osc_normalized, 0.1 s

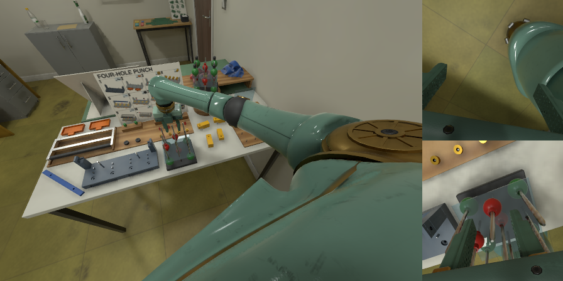R 584 -195 929, 0 0 -100, -48 -88 0, 44. L 97 335 749, 0 0 -100, 0 -100 0, 110. Base. Head -38 51. Camera 109 -47 1418, 49 -39 -78, -62 -79 0

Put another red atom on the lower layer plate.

[-0.013, -0.022, 0.139, 0.000, -0.007, 0.001, 0.21, 0.000, 0.000, 0.000, 0.000, 0.000, 0.000, -1.00, 0.000, 0.000, 0.000, 0.000, 0.000]
